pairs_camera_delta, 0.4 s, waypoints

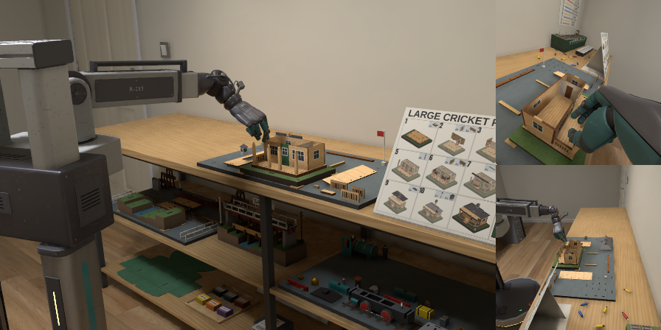R 45 -92 1847, 29 82 50, 73 15 -67, 16, tips 15 32 122, 24 63 123, 6 63 123, -9 31 79, -18 32 70. Base. Camera 550, -5 -96 -27

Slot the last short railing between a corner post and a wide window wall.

position x=+88 y=+9 z=-100 rotation rx=-3.5 ry=-26.7 rz=-7.3 grip=-1 thumb thumb_x=+0 thumb_y=+0 thumb_z=+0 index index_x=+0 index_y=-1 index_z=+0 middle middle_x=+0 middle_y=+0 middle_z=+0 ring ring_x=+0 ring_y=+0 ring_z=-1 little little_x=+0 little_y=+1 little_z=+1 | base forward=+0 left=+0 turn_left=+0.0
